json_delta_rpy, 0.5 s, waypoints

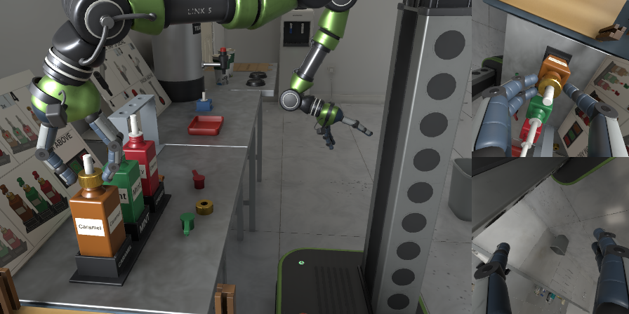R 17 -205 734, -65 -15 -75, 69 -52 -50, 126, tips 0 -75 146, 12 74 147, -12 74 147. L 528 555 960, -10 -3 -99, 96 24 -10, 39, tips 0 29 145, 12 -28 146, -12 -28 147. Base. Camera 239 1055 1217, 12 -91 -41, -99 -12 -2

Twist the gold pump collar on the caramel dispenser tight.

{"right": {"position": {"x": 0.8, "y": 0.0, "z": 0.7}}, "left": {"position": {"x": 2.0, "y": 0.2, "z": 0.0}, "rotation": {"roll": 0.4, "pitch": -0.9, "yaw": 12.2}, "thumb": {"thumb_x": 0.0, "thumb_y": 0.1, "thumb_z": 0.0}, "index": {"index_x": 0.0, "index_y": -0.2, "index_z": 0.0}}, "base": {"forward": -0.5, "left": 0.7, "turn_left": 0.0}}
